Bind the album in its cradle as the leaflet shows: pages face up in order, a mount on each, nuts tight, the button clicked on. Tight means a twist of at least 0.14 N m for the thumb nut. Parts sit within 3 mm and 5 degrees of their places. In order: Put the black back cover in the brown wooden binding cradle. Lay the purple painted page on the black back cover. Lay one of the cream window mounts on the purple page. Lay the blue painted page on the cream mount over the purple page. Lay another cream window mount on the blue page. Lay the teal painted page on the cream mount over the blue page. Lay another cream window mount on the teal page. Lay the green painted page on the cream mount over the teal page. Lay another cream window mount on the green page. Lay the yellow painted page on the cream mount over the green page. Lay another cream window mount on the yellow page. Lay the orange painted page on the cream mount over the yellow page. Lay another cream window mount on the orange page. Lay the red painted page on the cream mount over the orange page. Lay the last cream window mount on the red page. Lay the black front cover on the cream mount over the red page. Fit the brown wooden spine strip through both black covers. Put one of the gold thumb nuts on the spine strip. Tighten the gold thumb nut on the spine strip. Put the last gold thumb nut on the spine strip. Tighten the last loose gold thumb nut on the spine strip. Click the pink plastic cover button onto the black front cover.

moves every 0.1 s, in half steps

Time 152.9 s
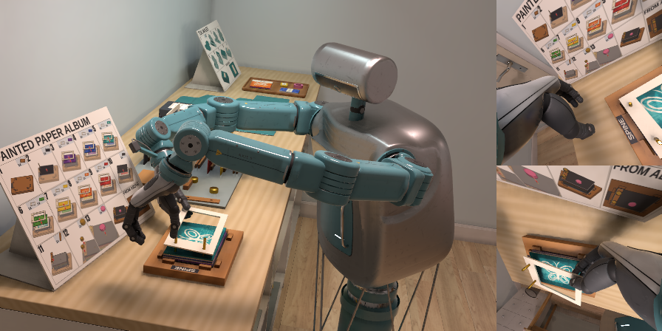C521 R474658588564515424488599509003t516538624i521557624m504555624e489625681 L464648534520598500598480502050t515486624i521421625m504421625e548609533

Rt500495501
Ri500501500
Rm500501500
Rt500501500
hold
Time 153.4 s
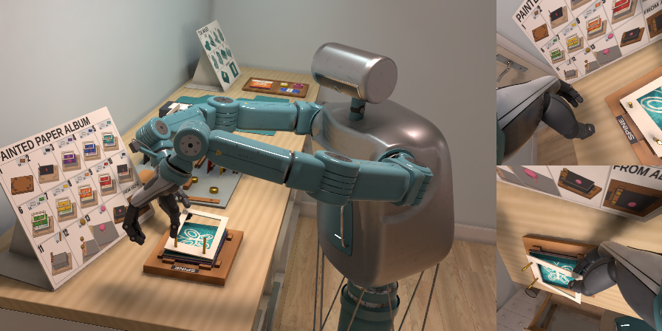C521 R473658588564515424488599509013t515533625i521561625m504560625e489625681 L464648534520598500598480502050t515486624i521421625m504421625e548609533

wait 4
R501500506
R502500511
R503498517
R503498520t500500499i500501500m500501500
R505498521
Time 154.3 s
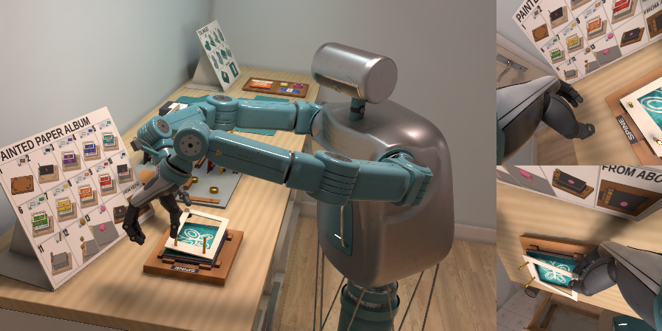C521 R474657591564515424488599509013t515533625i521561625m504560625e488625685 L464648534520598500598480501050t515486624i521421625m504421625e548609533

R504498522t500499500
R505498521
R504498518i500499500
R502500514
R500500510
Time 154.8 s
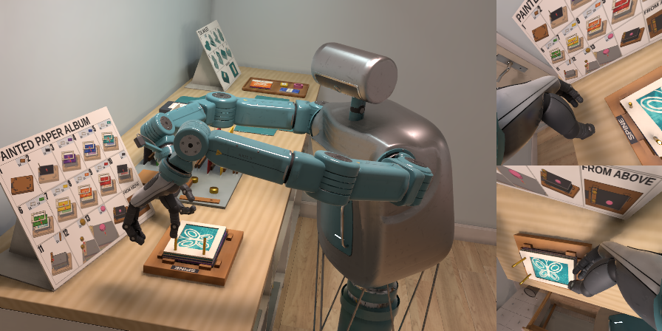C521 R475657596563515424488599509014t515532624i521562625m504561625e488625691 L464648534520598500598480502050t515486624i521421625m504421625e548609533

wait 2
R500500500
hold
R500498503
R502490518501500506500
R502478538502500511500i500501500m500501500
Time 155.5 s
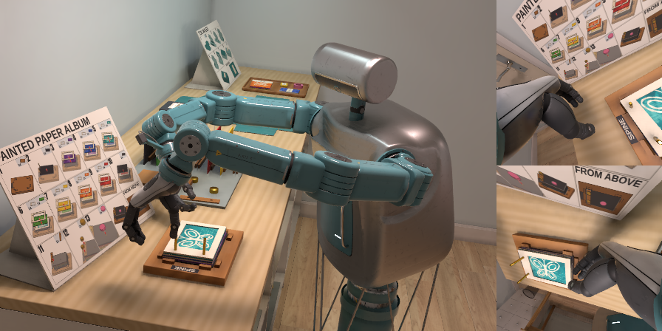C521 R475656600563517424485598510014t515532625i521561625m504561625e487624694 L464648534520598500598480501050t515486624i521421625m504421625e548609533

R502464563503500520500e503460568
R503454578503498524500t500499500
R503448586503498527500
R502448587503498527500
R499452588505498528500e528462581
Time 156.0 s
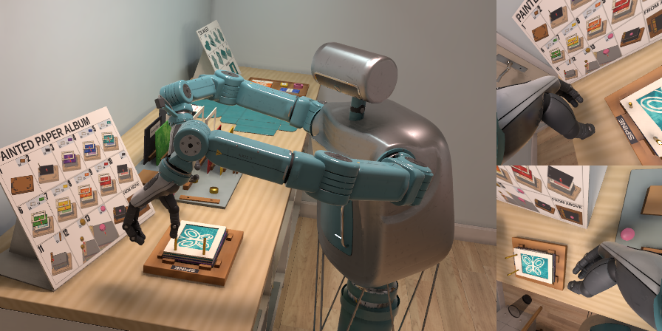C521 R476644621558533425463592512016t515531625i521562625m504562625e490614716 L464648534520598501598480501050t515486624i521421625m504421625e548609533

R496456588505498528500m500501500
R494458589504498525500
R491464589504498525500
R487466591505498528500
R483470593504498530500e541492566 Le498500499
